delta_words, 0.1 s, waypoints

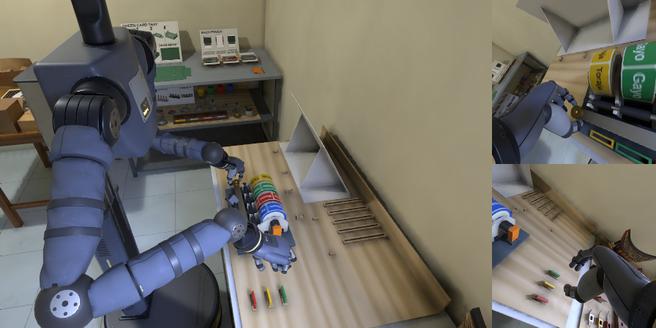R 63 704 473, 0 100 0, 98 0 18, 36, tips 15 21 124, 23 72 125, 6 73 125, -10 40 66, -22 39 60. L -44 814 921, 0 100 0, -57 0 -82, 18, tips 13 -23 124, 17 -69 126, 6 -43 70, -10 -41 63, -21 -40 56. Base. Camera 891, 0 62 79, 100 1 0

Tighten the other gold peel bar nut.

R left 1 away 1 open 1t500500500m501501500r500500500l500500500 L up 1 close 6t502494499i498506499m500500500r500500499l500500500 B500500500
